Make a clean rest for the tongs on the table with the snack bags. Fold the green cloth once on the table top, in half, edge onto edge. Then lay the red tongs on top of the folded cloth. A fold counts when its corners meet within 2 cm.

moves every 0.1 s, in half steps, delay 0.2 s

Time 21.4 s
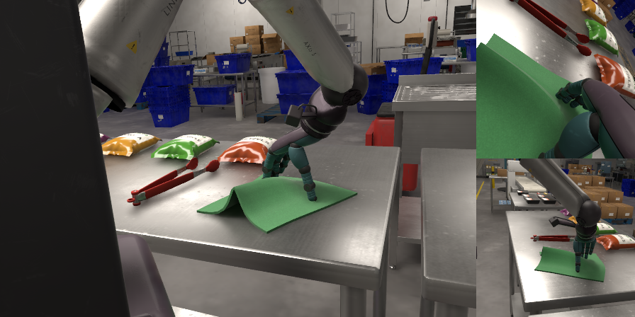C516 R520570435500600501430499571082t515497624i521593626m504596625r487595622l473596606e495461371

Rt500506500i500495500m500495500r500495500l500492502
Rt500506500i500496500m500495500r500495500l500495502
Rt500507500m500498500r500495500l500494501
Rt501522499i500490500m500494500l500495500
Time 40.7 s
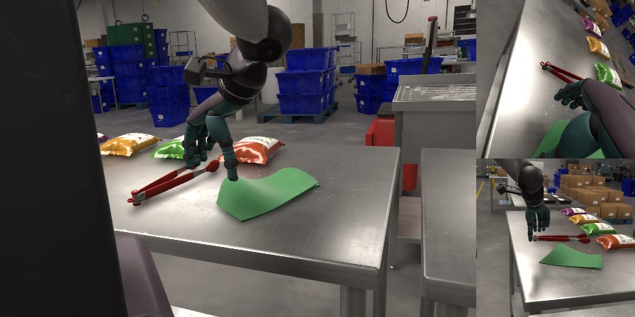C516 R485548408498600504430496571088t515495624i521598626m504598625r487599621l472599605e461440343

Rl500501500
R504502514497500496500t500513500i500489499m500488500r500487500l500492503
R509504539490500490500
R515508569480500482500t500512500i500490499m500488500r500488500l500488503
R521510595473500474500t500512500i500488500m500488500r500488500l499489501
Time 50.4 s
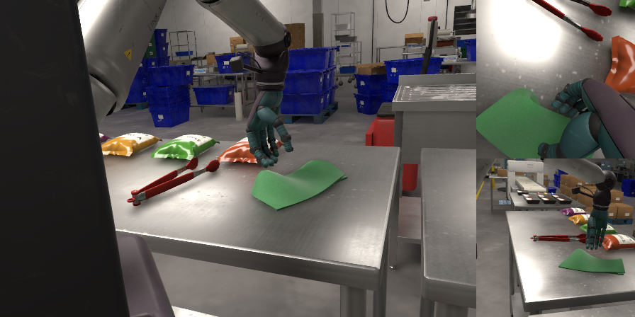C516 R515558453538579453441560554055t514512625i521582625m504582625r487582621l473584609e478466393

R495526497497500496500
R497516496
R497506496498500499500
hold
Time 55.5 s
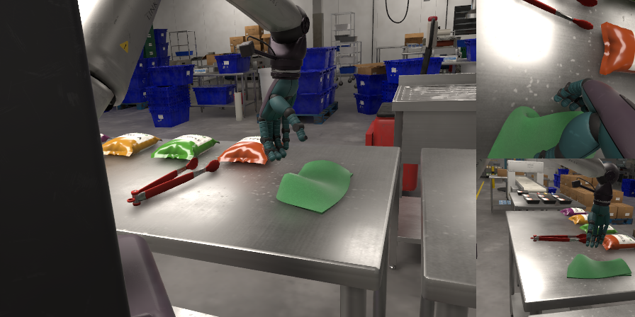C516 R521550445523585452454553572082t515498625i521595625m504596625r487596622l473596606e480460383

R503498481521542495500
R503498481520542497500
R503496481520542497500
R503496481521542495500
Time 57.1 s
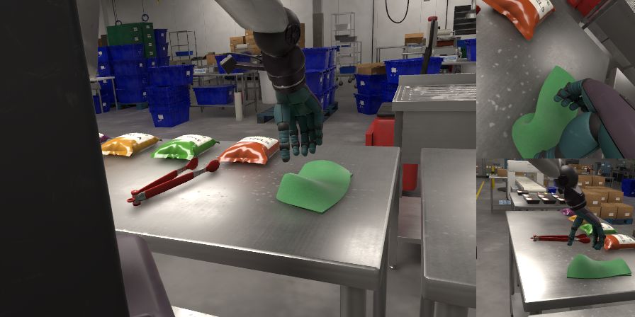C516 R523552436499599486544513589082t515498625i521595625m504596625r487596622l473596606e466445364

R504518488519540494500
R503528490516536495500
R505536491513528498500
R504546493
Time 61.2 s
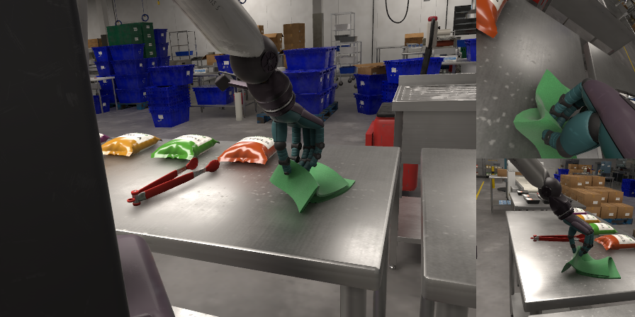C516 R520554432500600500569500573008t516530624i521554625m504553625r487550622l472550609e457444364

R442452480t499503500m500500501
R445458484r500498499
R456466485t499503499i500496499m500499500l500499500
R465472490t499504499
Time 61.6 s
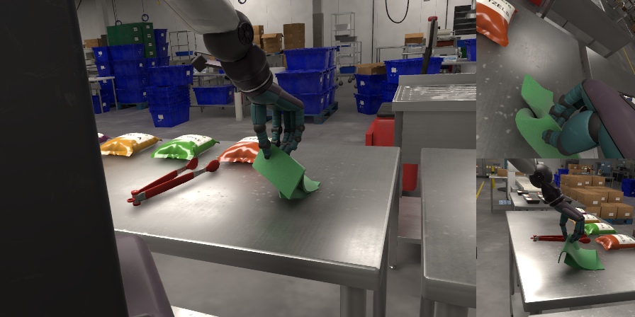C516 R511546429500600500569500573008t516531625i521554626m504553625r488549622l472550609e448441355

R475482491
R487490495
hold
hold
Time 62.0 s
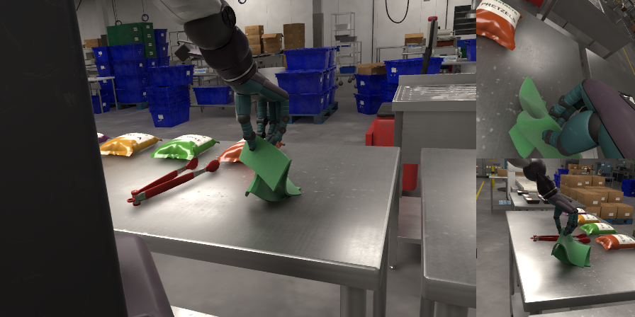C516 R506543428500600500569500573007t516530625i522554626m504552625r487549622l472549609e446440349

hold
hold
hold
hold
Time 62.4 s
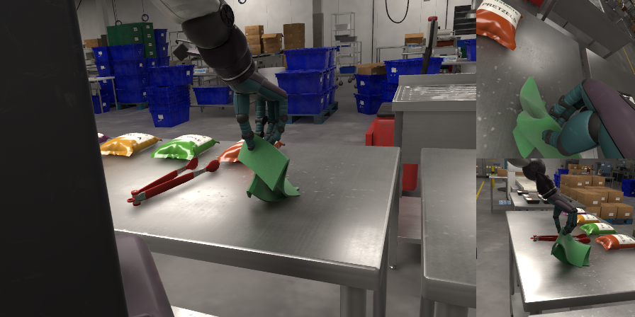C516 R506542428500600500569500573007t516530625i522553626m504552625r487549622l472549609e446440349

hold
hold
hold
hold
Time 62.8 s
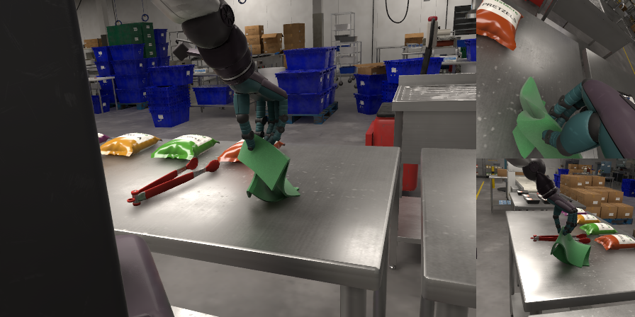C516 R506542428500600500569500573007t516530625i522553626m504552625r487549622l472549609e446440349

hold
hold
R497506510
R492512523
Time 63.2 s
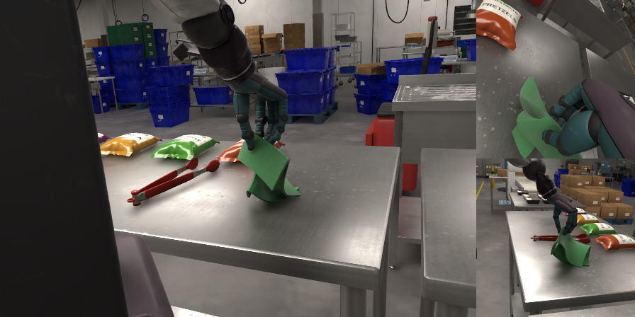C516 R506542428500600500569500573007t516530625i522553626m504552625r487549622l472549609e446440349

R489522537503500499500
R486530547
R484538551
R484542551
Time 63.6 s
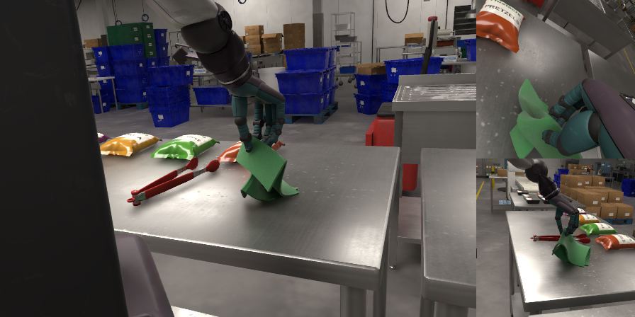C516 R504546433500600501568499573007t516530625i522554626m504552625r487549622l472549609e444441355

R485546549
R487550545
R488552543
R489550542
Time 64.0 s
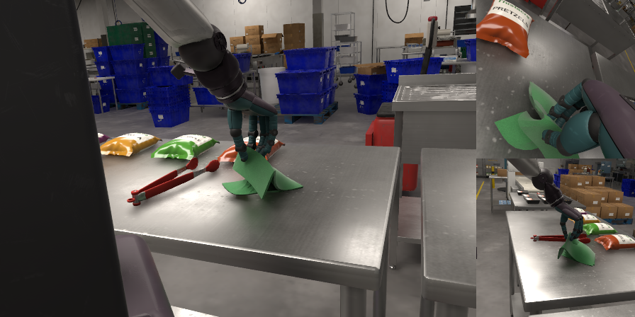C516 R501554443500600501569499573007t516530625i522553626m504552625r487549622l472549609e443445366

R489546537
R490538531
R492530523
R495522518
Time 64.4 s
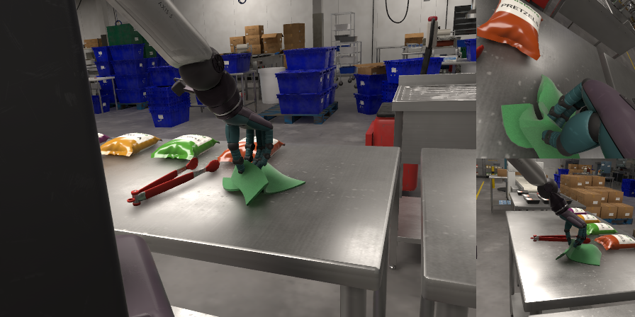C516 R500561449500600501569499573008t516530625i522553626m504552625r487549622l472549609e443449376

R497514510
hold
hold
hold
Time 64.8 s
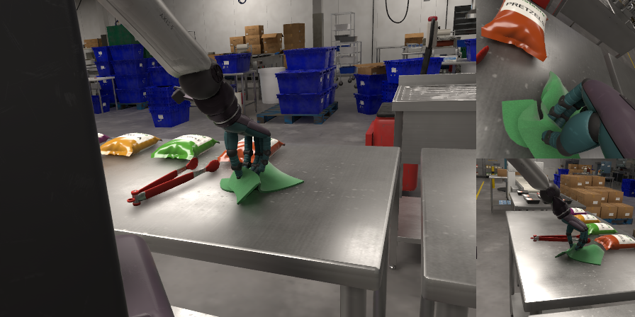C516 R499564451500600501569499573008t516529625i522553626m504552625r487549622l472549609e443451380

R501500498
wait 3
Rt499505499
Rt499501499i500502500m500504501r500503501l498505501
Rt499491500i500516502m499517502r499515502l497518503
Rt499482500i500524501m500528501r498532500l499532501
Rt499480500i499525500m500523500r500528500l502531499
Rt500483499i499518498m500514499r502516498
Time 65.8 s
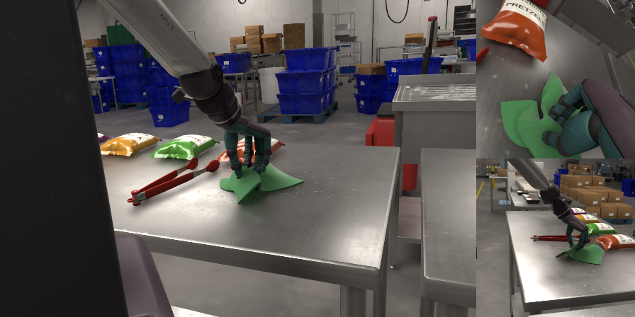C516 R499564451500600501569499573021t516526625i522561627m504562626r487558624l470560612e443451380

Rt500493499m500508499r502509498l502509498
Rt500499499
hold
Rt500501500
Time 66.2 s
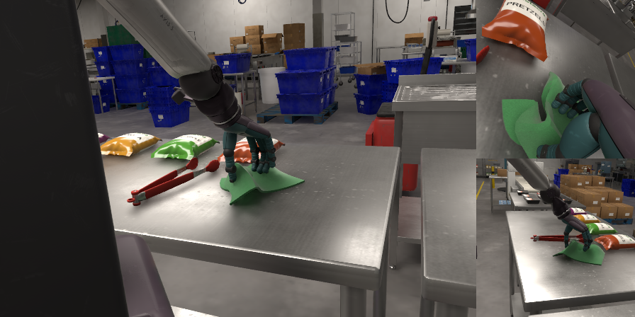C516 R499564451500600501569499573060t515508624i521583626m504582626r488582622l472586610e443451380

hold
R501490498
R499482497
R499466497
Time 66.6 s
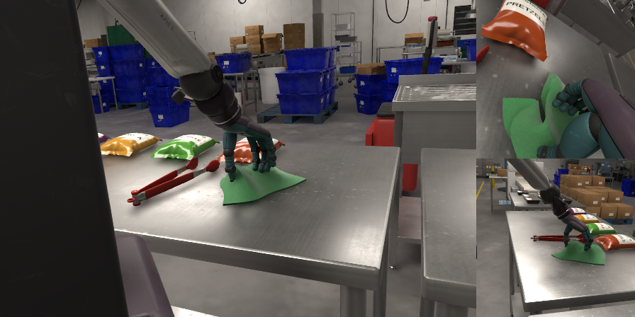C516 R499564451500600501569499573060t515509624i521584625m504584625r488585621l473587609e443451379

R499452497
R500442500498500499500
R500438500
R500446500
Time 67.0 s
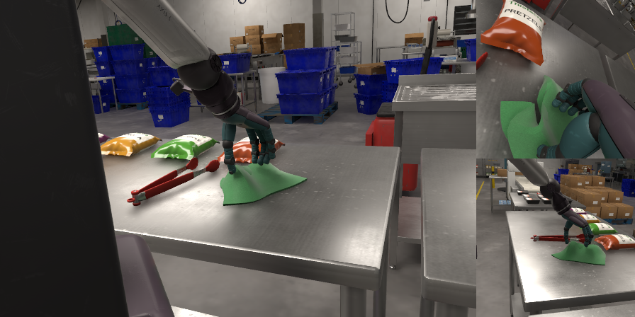C516 R499557451500600501569499573060t515509624i521584625m504584625r488585621l473587609e441448375

R499454497
R502468496
R501480498
hold
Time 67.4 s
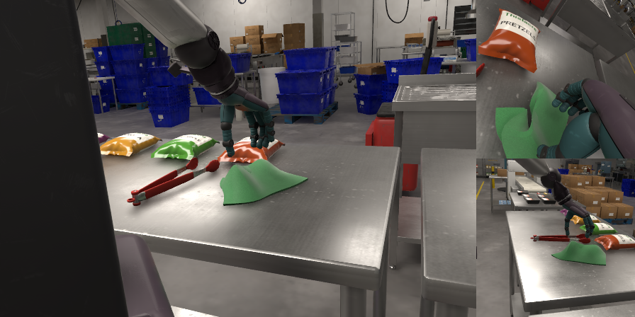C516 R499549451501600500569499573060t515509624i521584625m504584625r488585621l473587609e440446371

hold
hold
R502502501500484500500t500506500i500495500m500495500r500495500l500496500
R502504505500470500500
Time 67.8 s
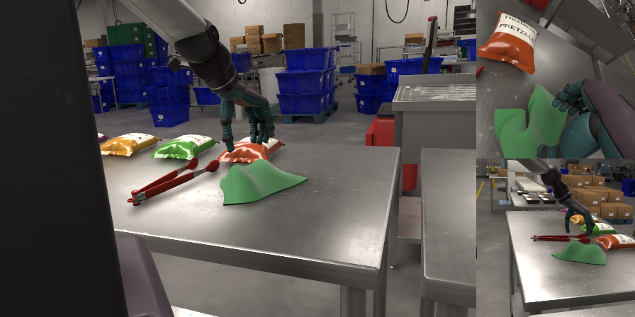C516 R499548451501600500569499573060t515509624i521584625m504584625r488585621l473587609e439446370

R503504506500458500500i500495500m500495500r500495500l500496500
R505502507502456501500t500504500i500496500m500496500r500496500l500497500
R504500509502454501500t500508499i500495499l500497500
R502500508502454501500t500502500i500498500
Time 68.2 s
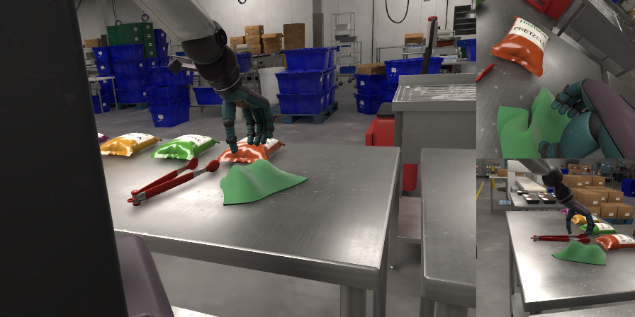C516 R499549453501600500553500585049t515515624i521578625m504578625r488579621l473582610e450445367

R502500508500454500500t501511499i500494499m500496499
R502502508500454500500t500498501i500501501m500499500
R502502508502452501500m500501500
R502502508502452501500
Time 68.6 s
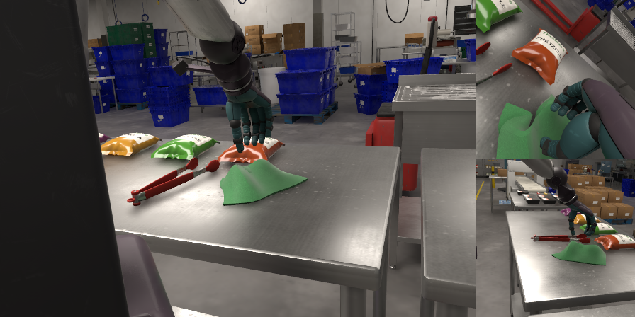C516 R500550454501600500529500596036t516523624i521573625m504575625r488577621l473580610e463445364

R504502509502452501500m500501500
R502502508502454501500
R501502510502454501500
R502502508502454501500
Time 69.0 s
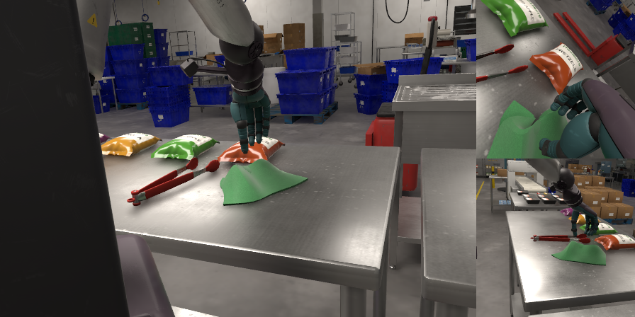C516 R500550456501600500501500600044t515517625i521576626m504577625r488577621l473580610e474447363

R502504508500454500500
R502504508500454500500
R502504508500454500500
R502504508501454503500
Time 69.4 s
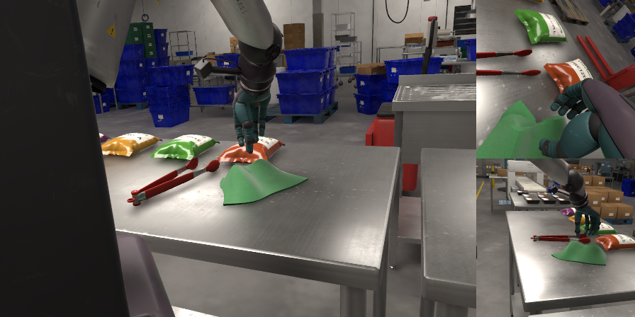C516 R501551458501600500475500597044t515517625i521576626m504577625r488577621l473580610e483451364

R502502508502454501500
R502502508500454500500
R502502508500454500500
R502504508500454500500
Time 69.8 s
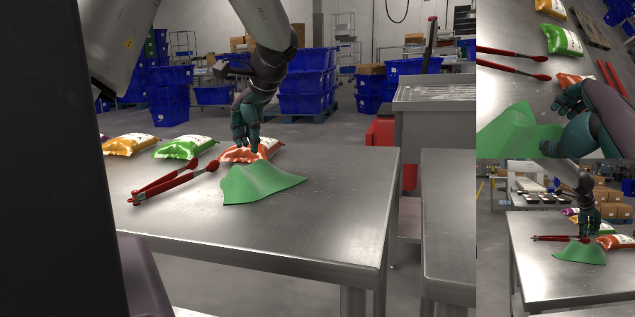C516 R501552460500600501450499586044t515517625i521576626m504577625r488577621l473580610e490455366

R502504508500454500500
R501504507500456500500
R500502504500468500500
hold
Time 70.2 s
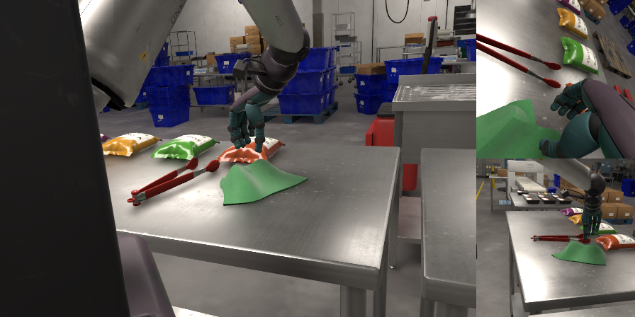C516 R502552461500600501429500570044t515517625i521576626m504577625r488577621l473580610e496461370

hold
hold
hold
R509506482503504504500t500489499i500511499m500511500r500511500l500510500
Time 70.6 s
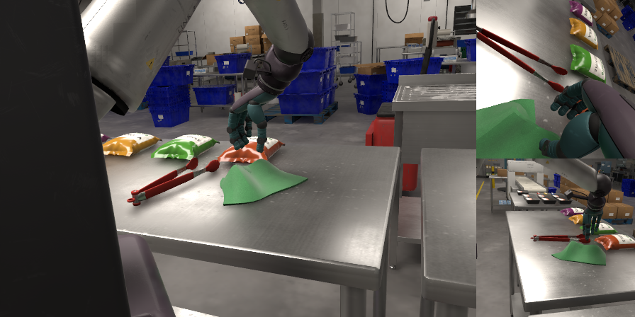C516 R502553462500600501423499564044t515517625i521576626m504577625r488577621l473580610e497463372

R522514464505506507500t500483499i500517499m500517500r500517500l500515498
R537524443509510512500t500485500
R544530431513512514500r500507500
R542538434511512513500t500497500m500502500
R533544447510510510500l499502499
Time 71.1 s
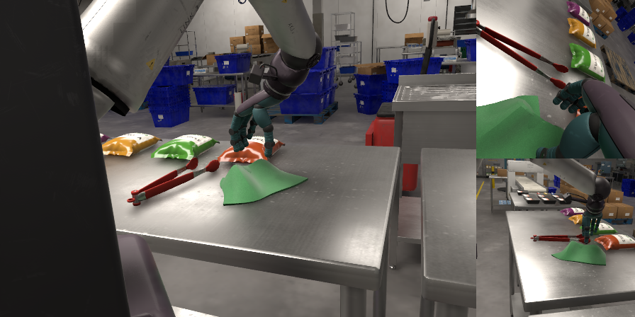C516 R506555456495600504426494567076t515502624i521592625m504593625r488593621l473593608e502463365

R520546467
R509544482
R502538492
R498532495
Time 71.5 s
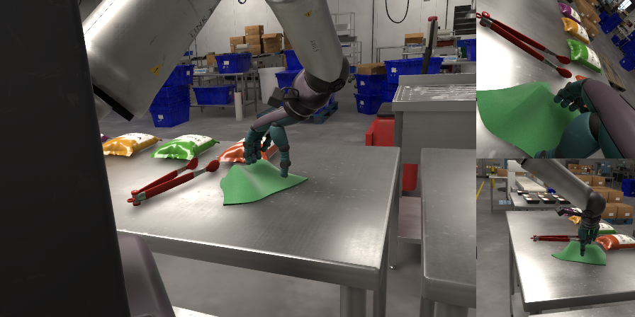C516 R511564448490599510430486570078t515500624i521593625m504594625r488594622l473592608e508466360

R499524497500500500500
R498518499
R498510499
hold
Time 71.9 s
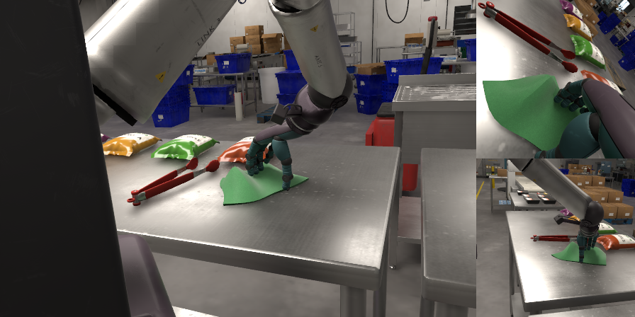C516 R511568448490599510430486570078t515500624i521593625m504594625r488594622l473592608e510469361

Ri500500501
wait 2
Ri501499500
Rm501499500
R499504497500500500500
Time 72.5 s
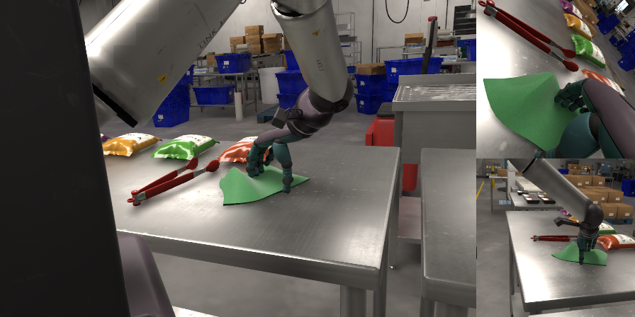C516 R511569448490599511431485570078t515500624i521594626m504594625r488594622l473592608e510469361

R499504497502500501500
hold
R499502497500498500500i500499500
hold
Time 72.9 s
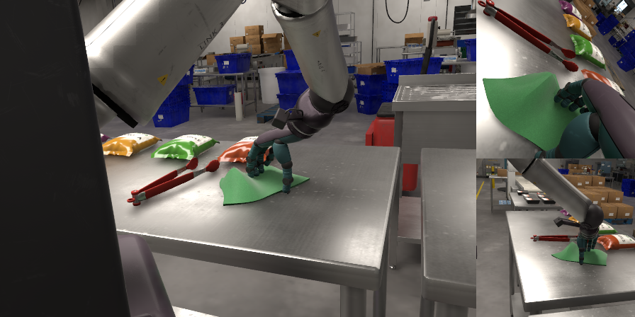C516 R511569448489599511431484570078t515500624i521594625m504594625r488594622l473592608e511469361

hold
R496502498498500499500
R497502496t500507500i500493500m500493500r500494500l500494501
R499502493500500500500t500513500i500487500m500488500r500488500l500487501
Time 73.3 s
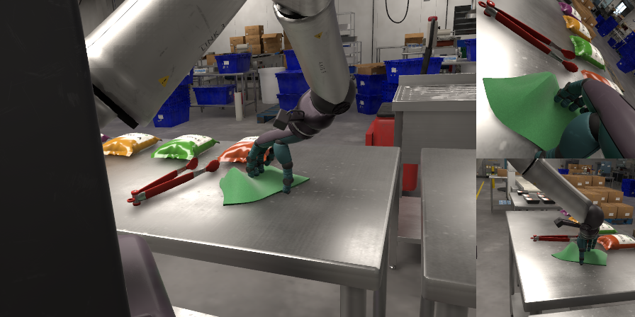C516 R511569448488599512430484570078t515500624i521594625m504594625r488594622l473592608e511470361

R503504490502500501500i500487500m500488500r500488500
R507504488503500504500t500512500i500487500m500488500r500488500
R508504489503500504500t500501500i500499500m500499500r500497500l499503499
R508504489503500504500t501515499i500494500m500496500r500498500l499502500
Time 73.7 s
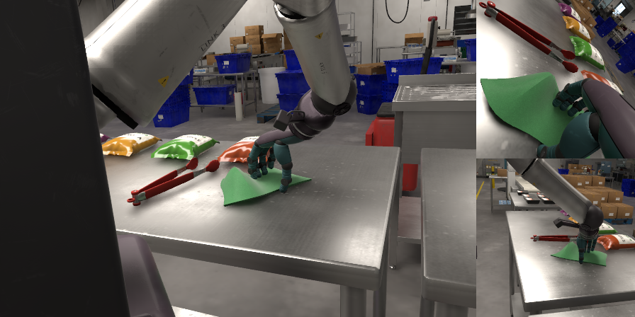C516 R512569447487598513431482570056t515511624i521580625m504584625r488579622l473579609e511470360

R508504489504500505500t502528494i499487498m500491498r500499500l499500500
R508504489504500505500t503537490i499480497m500486498r500498500l500498500
R507504490506500506500t503534489i499481496m500485497r500495500l500495500
R507502490508500506500t502519494i500486497m500488499r500491500l500491500
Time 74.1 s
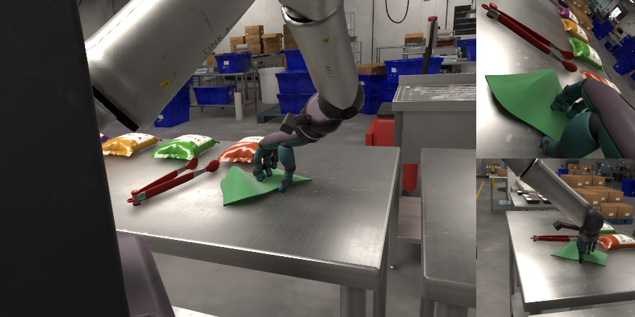C516 R513569445485598515431479569025t516533621i520569624m504578624r488578622l472580609e513471358

R508504489508500506500t500506499i500489498m500493500r500490500l500490500
Rt499499502i500491499m500497501r500492500l500492500
R503502495t499495503i500494500m500499501r500493500l500494500
Rt498474506i501514503m500508502r500507500l500508500
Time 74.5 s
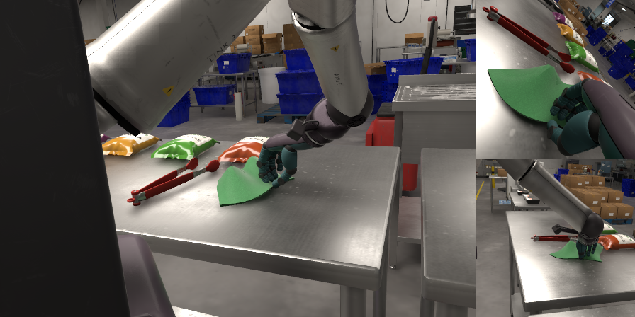C516 R514570444481596519432473568005t517544619i520560623m504567624r488567622l472569609e516474355

Rt499476504l500509500
Rt499475503
Rt499478502i500504500
Rt499479502
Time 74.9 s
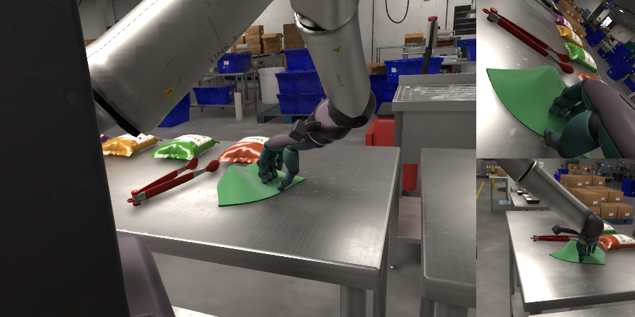C516 R514569444481596519432473568030t515529622i521573626m504574625r488574622l472576609e516473355

R499508497t499480502
Rt500481502
Rt500481502
R501508498t500473500i500508500m500508500r500509500l500509500
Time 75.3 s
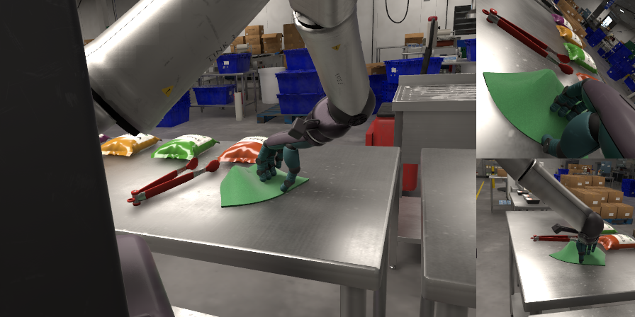C516 R514568444481596519432473568037t515522623i521574625m504574625r488575622l472577609e515473355

R498498499496500498500t501458496i500520500m500519500r500520500l500519497
R496490503496500495500t502451491i500529499m500525501r500530500l499525493
R492484507494500494500t503450484i500527496m500524499r500527497l501518493
R489480512492500494500t503468484i500517496m500519497r500517497l501510495
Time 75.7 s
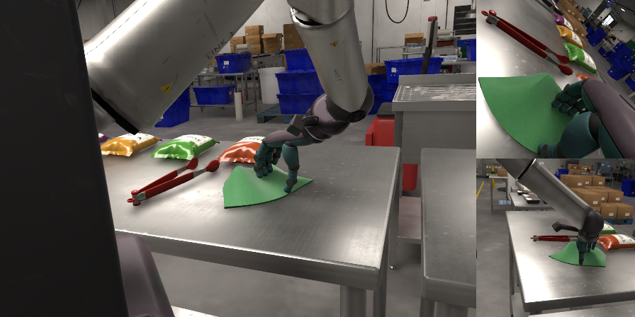C516 R514567445483597517431476569096t516484621i521598626m504596626r488600622l472599605e514471356

R486474522491500491500t501490494i500508497l500507496
R483474527491500488500t498509505
R480480533489500487500t497514507
R480488533489500487500t497513506i500499500
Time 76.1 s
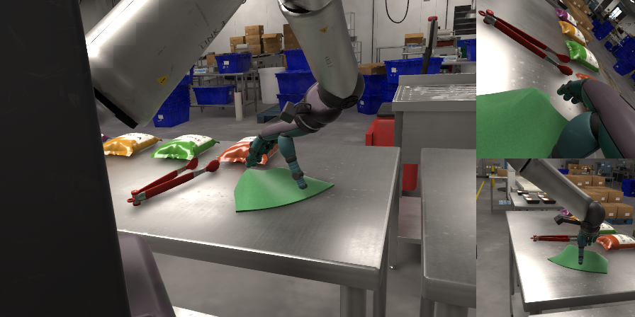C516 R512564448487598512431482570096t518470615i521610622m504610623r488611620l472607600e510468359

R483500532488500489500t499508503i500499500
R486510526490500490500
R491524518493502492500
R494530508497500494500
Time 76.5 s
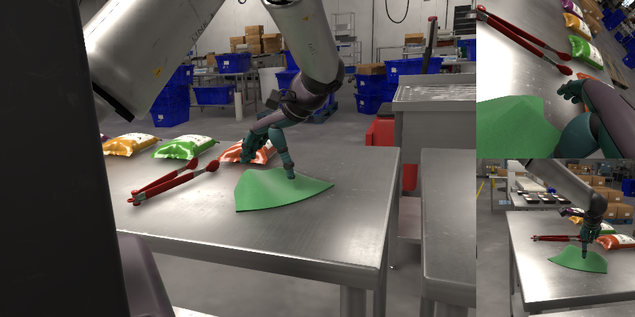C516 R510563453494600505430492571096t515483621i521609622m504610623r488611620l472608600e505466365

R497534501497500496500
R498530499
R498526499499500497500
R498518499499500497500
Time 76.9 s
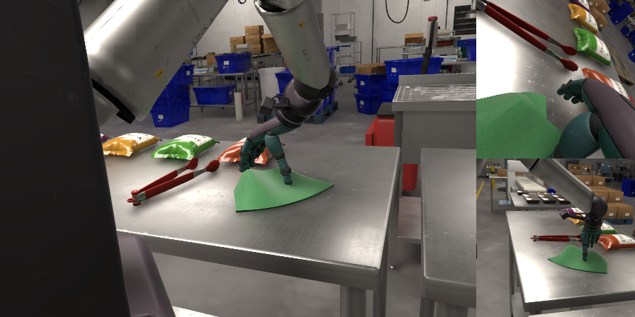C516 R509569454497600503430495571096t515483621i521609622m504610623r488611620l472608600e506468368

R497514496
hold
Rt500502500
Rt500503501
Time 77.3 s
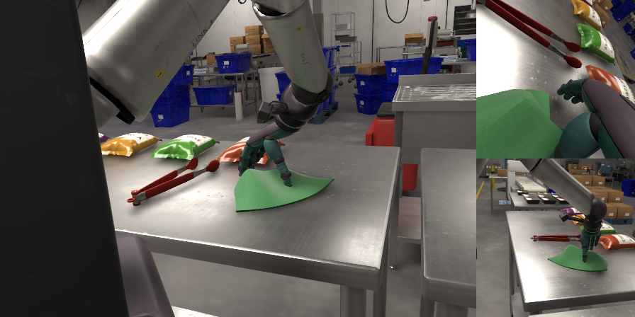C516 R509570454499600502430498571096t515482620i521609622m504610623r488611620l472608600e505468370

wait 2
R501496498t501503501
R501478498
R510462490503504504500
R520452479503510504500
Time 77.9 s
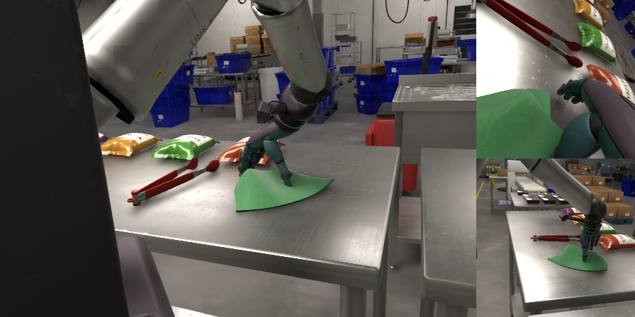C516 R509570454499600501430498571096t515484621i521609622m504610623r488611620l472608600e505468369

R536460463503518504500t500499500
R549476451504524505500
R545504454503522504500t500498500
R535524464503516504500
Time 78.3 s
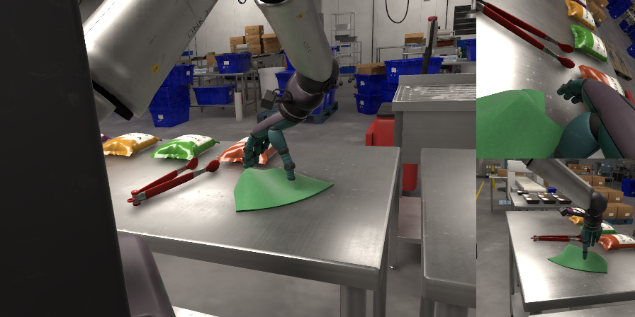C516 R513563450497600503434496575096t515485621i521609622m504610623r488611620l472608600e504464363

R518536480
R508538489
R500530496
R499524497
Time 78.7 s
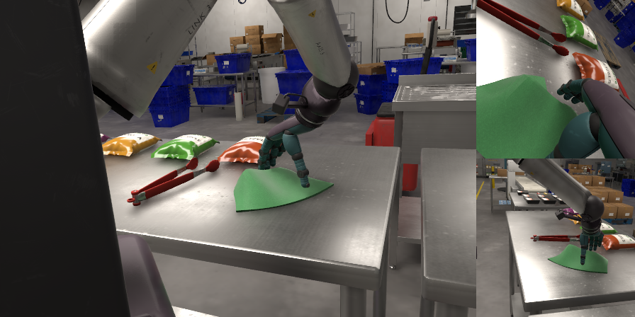C516 R519568445496600505441494581096t515483621i521609622m504610623r488611620l472608600e507465360

R498516499
Rt500501500
R499510497500500500500
R499508497t500502500
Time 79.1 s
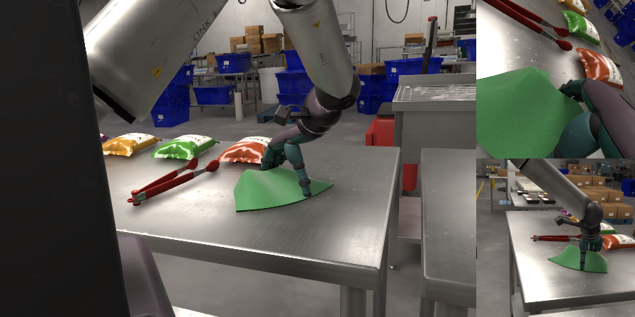C516 R519570445496600504442494581096t515483621i521609622m504610623r488611620l472608600e508466361

hold
hold
R499506497t500509504i500494503m500492502r500492502l500491505
R501504494t500511504i500490503m500488502r500488502l500488507
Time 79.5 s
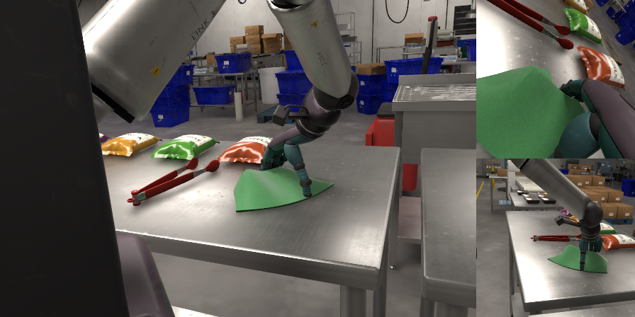C516 R519570445497600503442496581096t515483620i521609622m504610623r488611620l472608600e507466361

R505504491t500512504i500490503l500490505
R506504489t500513503i500492502m500488501r500487500
R506504489i500487500m500487500r500488500l500496502
R504504488r500495500l500495502
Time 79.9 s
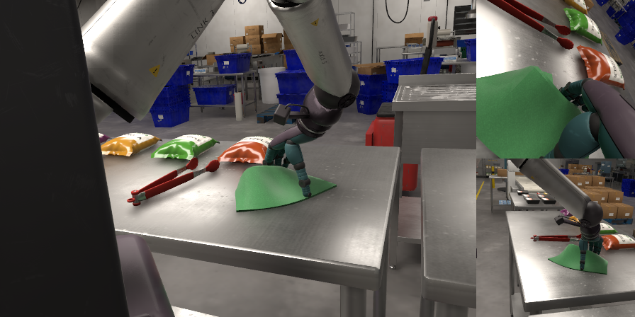C516 R520570444497600503442496581096t515488623i521599625m504598625r488597621l473595607e507466361

R504506488t499510501i500496499m500495500r500496500
R504506488t499510501i500499500r500495500l500494501
R506506489t500522502i500492501m500495500r500493500l500495501
R506506489t501536500i499482500m500490499r500494500l500496500
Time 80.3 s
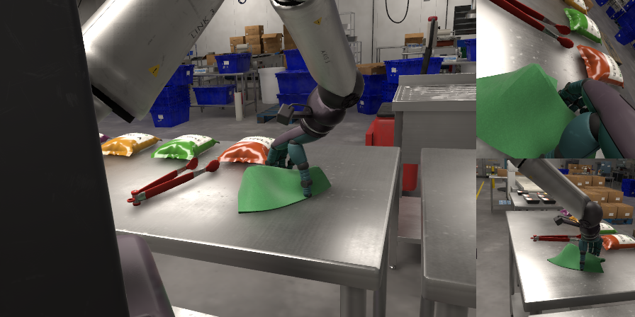C516 R521570442497600503442495581080t515494624i521590625m504589625r488588621l473589609e507466360

R505506491t502543497i499478499m500487499l500498500
R503506490t502536494i500481497m500488499r500494500l500495500
R503506490t501520494i500483497m500485499r500485500l500485500
Rt500503498m500487499r500482500l500482500
